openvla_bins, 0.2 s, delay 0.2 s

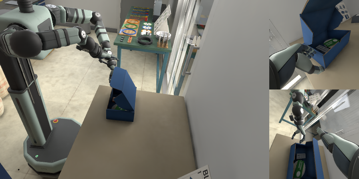R -169 -130 996, -4 75 66, 66 -48 58, 25, tips 48 87 63, 23 120 82, 4 128 86, -15 120 84. L -136 -48 1206, -20 98 5, -92 -21 32, 50, tips 13 -8 105, 18 -71 105, 3 -71 105, -10 -71 102. Base. Camera 1628, 9 -78 -62

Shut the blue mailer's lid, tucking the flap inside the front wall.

128 128 128 128 128 128 79 128 128 128 128 128 128 128 128 128 128 128 128 155 123 137 139 139 139 244 128 133 128 128 124 128 128 122 128 128 122 128 128 128 128
